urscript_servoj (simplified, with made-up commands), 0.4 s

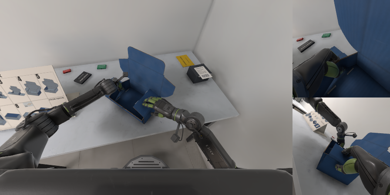R joints -6 24 -22 123 -129 43 148, 376 -31 880, 32 43 -84, 50 68 54, 55, tips 21 37 125, 21 106 124, 4 108 125, -12 107 122, -28 105 102. L joints 43 34 -62 89 16 -62 97, 584 163 824, 21 -33 -92, -85 -53 -1, 0, tips 15 -40 124, 21 -51 126, 3 -52 124, -12 -46 121, -27 -49 109. Torso joints 459. Base. Head 0 55. Camera 92 0 1417, 57 0 -82, 0 -100 0
right: servoj([-0.1108, 0.4103, -0.3814, 2.1466, -2.2597, 0.7441, 2.5914])
right: rq_move(110)
right: set_thumb([0.021, 0.037, 0.125])
right: set_index([0.021, 0.106, 0.124])
right: set_middle([0.004, 0.108, 0.125])
right: set_ring([-0.012, 0.107, 0.122])
right: set_little([-0.028, 0.105, 0.102])
left: servoj([0.7578, 0.5980, -1.0892, 1.5520, 0.2814, -1.0830, 1.6878])
left: rq_move(255)
left: set_thumb([0.015, -0.040, 0.124])
left: set_index([0.021, -0.051, 0.126])
left: set_middle([0.003, -0.052, 0.124])
left: set_ring([-0.012, -0.046, 0.121])
left: set_little([-0.027, -0.049, 0.109])
set_torso([0.459])
set_base([0.000, 0.000, 0.0000])
set_head([0.0003, 0.9615])

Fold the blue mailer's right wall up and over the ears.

right: servoj([-0.0946, 0.3874, -0.3910, 2.1284, -2.3022, 0.7858, 2.6146])
right: rq_move(112)
right: set_index([0.021, 0.107, 0.124])
right: set_middle([0.004, 0.107, 0.125])
right: set_ring([-0.013, 0.107, 0.121])
left: servoj([0.7562, 0.5919, -1.0955, 1.5388, 0.2867, -1.0833, 1.6815])
left: set_thumb([0.016, -0.075, 0.105])
left: set_index([0.018, -0.025, 0.113])
left: set_middle([0.005, -0.038, 0.115])
left: set_ring([-0.012, -0.047, 0.122])
